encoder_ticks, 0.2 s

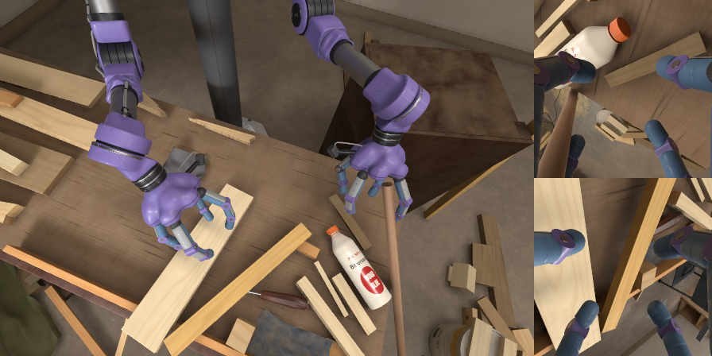R joints 24 10 87 53 -92 34, 751 -255 901, 55 27 -79, 83 -18 52, 99, tips 0 -64 178, 55 0 178, 0 55 177, -55 0 178. L joints 42 -5 60 34 -93 48, 818 150 879, 41 -19 -89, -88 -34 -33, 122, tips 0 58 179, 51 0 179, -1 -84 179, -51 0 179. Camera 922 -193 1500, -38 19 -90, 40 92 3
2326,2156,3038,2656,999,2436,99,0,-64,178,55,0,178,0,55,177,-55,0,178,2526,1986,2735,2431,995,2595,122,0,58,179,51,0,179,-1,-84,179,-51,0,179

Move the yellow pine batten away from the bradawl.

2397,2104,2928,2566,1047,2486,91,0,-59,178,55,0,178,0,55,178,-56,0,178,2507,1977,2739,2398,1079,2440,112,0,52,178,42,0,177,0,-75,179,-42,0,177
